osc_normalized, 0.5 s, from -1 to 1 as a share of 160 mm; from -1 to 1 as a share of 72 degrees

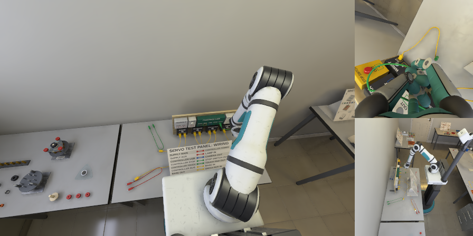R 456 -363 978, 11 -51 -85, 42 80 -42, 18, tips 0 33 86, 6 -5 143, -5 -10 125, -6 4 143, 18 6 101. Base. Camera 16 174 1875, 59 -9 -80, -14 -99 0

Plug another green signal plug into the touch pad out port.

[-0.059, -0.077, 0.194, 0.013, 0.001, 0.043, 0.72, 0.000, 0.000, 0.000, 0.000, 0.000, 0.000, 0.000, 0.000, 0.000, 0.000, 0.000, 0.000, 0.000, 0.000, 0.000, 0.000, 0.000, 0.000]
